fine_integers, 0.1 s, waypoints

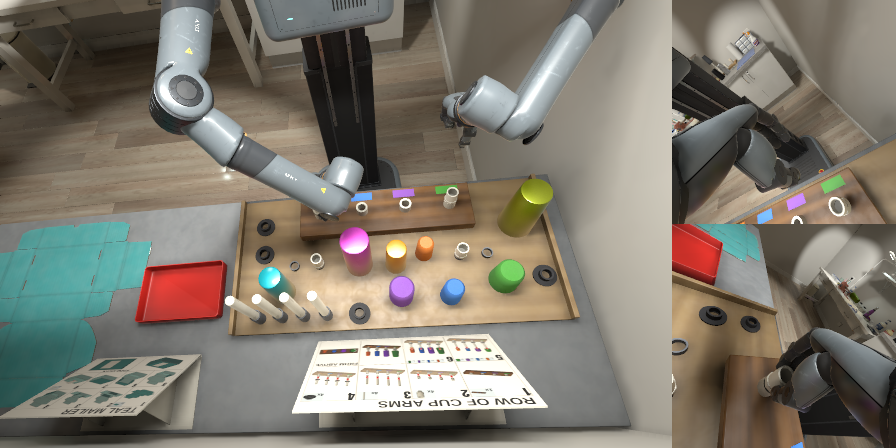R 367 -105 105, 0 0 -100, -61 -80 0, 22, tips 17 26 123, 25 65 125, 6 64 124, -13 42 57. L 325 260 270, 2 -1 -100, 100 0 2, 42, tips 17 -17 123, 26 -76 124, 6 -77 125, -13 -40 67. Base. Camera 848 23 948, -44 -9 -89, 8 99 -14
36730,-10510,10468,-29759,10027,4,2168,1685,2619,12320,2515,6520,12505,560,6353,12411,-1343,4156,5724,32530,25990,27005,22024,22116,65,4225,1699,-1740,12329,2617,-7572,12428,560,-7659,12498,-1312,-4034,6654,0,0,0

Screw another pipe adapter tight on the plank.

36610,-10312,10555,-24860,19149,154,708,1786,4105,11896,2417,5539,12211,560,5882,12213,-1328,4162,5707,32417,26024,26956,22131,22058,70,4350,1770,-1736,12325,2601,-7614,12426,560,-7699,12450,-1334,-4049,6599,-3,-1,1
